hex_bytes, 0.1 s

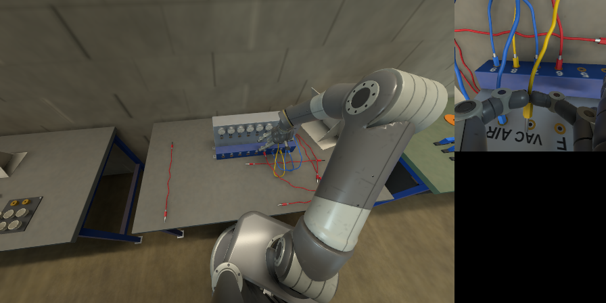R 307 737 550, 13 97 22, -99 14 -4, 0, tips 0 -14 158, 30 113 167, 0 10 160, -30 109 169. Base. Head 24 56. Camera 1698, 0 83 55, 100 0 0

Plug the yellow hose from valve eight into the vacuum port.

8038048407CB8F9785FFF8008008008007EE81280080C8078007DD815800800800800800
